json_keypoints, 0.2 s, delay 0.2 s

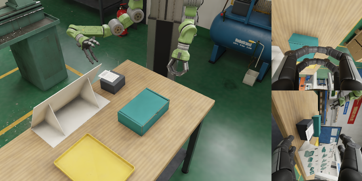R 503 -327 157, 47 85 -23, 8 22 97, 126, tips 18 -71 147, 18 72 147, -18 72 147, -18 -72 147. L 597 219 188, 42 -6 -91, 14 99 0, 0, tips 18 6 130, 18 -4 130, -18 -5 131, -18 5 130. Base. Camera 1652 340 1018, -70 -24 -67, -32 95 0
{"right": {"points": [446.5, -429.5, 184.6, 496.7, -343.5, 85.6, 509.0, -311.2, 227.5], "thumb": [18.0, -71.3, 147.2], "index": [18.4, 72.0, 147.0], "middle": [-18.4, 72.2, 147.1], "ring": [-18.4, -72.5, 147.2]}, "left": {"points": [546.3, 226.0, 297.0, 598.2, 229.1, 188.4, 595.4, 209.3, 188.3], "thumb": [18.4, 5.9, 129.7], "index": [18.4, -3.7, 129.8], "middle": [-18.4, -5.1, 130.7], "ring": [-18.4, 4.6, 130.4]}, "base": [0.0, 0.0, 0.000]}

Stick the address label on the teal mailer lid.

{"right": {"points": [499.7, -412.8, 103.6, 550.1, -306.7, 40.5, 551.5, -301.9, 156.4], "thumb": [18.1, -56.4, 146.6], "index": [18.4, 53.6, 146.7], "middle": [-18.4, 53.6, 146.7], "ring": [-18.4, -54.4, 146.9]}, "left": {"points": [546.6, 226.0, 296.8, 598.5, 229.0, 188.1, 595.7, 209.2, 188.1], "thumb": [18.4, -6.9, 119.8], "index": [18.4, 17.8, 113.3], "middle": [-18.4, 18.2, 112.5], "ring": [-18.4, -18.3, 112.3]}}
